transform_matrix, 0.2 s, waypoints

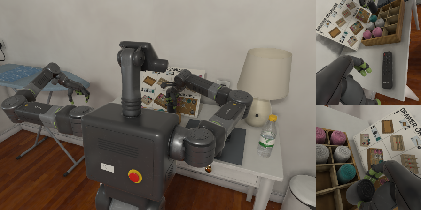R 563 44 136, 0 0 -100, 71 70 0, 45, tips 15 15 124, 24 76 125, 6 74 125, -10 43 56, -22 42 51. L 376 546 167, 0 0 -100, -64 77 0, 61, tips 15 -9 125, 24 -85 126, 6 -85 126, -10 -40 66, -21 -39 60. Camera -473 -321 738, 80 35 -48, 38 -92 -4
right matrix: -0.702 0.712 -0.005 0.563 0.712 0.702 -0.002 0.044 0.002 -0.004 -1.000 0.136; gripper: 0.045; thumb: 0.015 0.015 0.124; index: 0.024 0.076 0.125; middle: 0.006 0.074 0.125; ring: -0.010 0.043 0.056; little: -0.022 0.042 0.051
left matrix: -0.766 -0.642 0.004 0.376 -0.642 0.766 -0.003 0.546 -0.001 -0.005 -1.000 0.167; gripper: 0.061; thumb: 0.015 -0.009 0.125; index: 0.024 -0.085 0.126; middle: 0.006 -0.085 0.126; ring: -0.010 -0.040 0.066; little: -0.021 -0.039 0.060

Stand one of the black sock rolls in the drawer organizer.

right matrix: -0.702 0.712 -0.005 0.562 0.712 0.702 -0.002 0.043 0.002 -0.005 -1.000 0.127; gripper: 0.030; thumb: 0.015 0.027 0.123; index: 0.023 0.069 0.124; middle: 0.006 0.069 0.124; little: -0.022 0.042 0.050
left matrix: -0.767 -0.642 0.004 0.377 -0.642 0.767 -0.003 0.545 -0.001 -0.004 -1.000 0.167; gripper: 0.062; thumb: 0.015 -0.008 0.125; index: 0.024 -0.084 0.126; middle: 0.006 -0.085 0.125; little: -0.021 -0.040 0.059
